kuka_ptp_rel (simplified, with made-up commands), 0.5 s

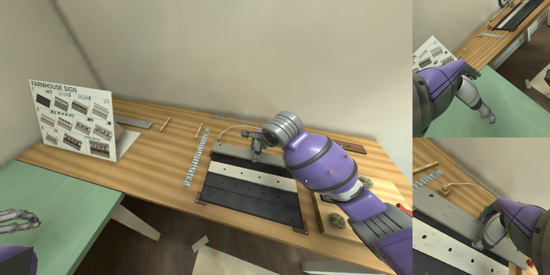R joints 54 37 -34 117 24 -98 55, 491 -192 62, -11 3 -99, 96 -27 -12, 46, tips 15 12 124, 24 73 125, 7 73 125, -10 42 56. L joints -32 33 72 122 96 -83 -52, 191 458 108, 0 0 -100, -86 50 0, 96, tips 15 12 123, 21 -106 124, 4 -106 125, -13 -107 122. Torso joints 441. Base. Head 0 47. Camera 162 0 501, 68 0 -73, 0 -100 0

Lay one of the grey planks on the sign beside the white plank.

R: PTP_REL {A1 -3.69, A2 -0.45, A3 -1.40, A4 -4.59, A5 -2.96, A6 6.72, A7 -0.37}
R: GRIP(30.9)
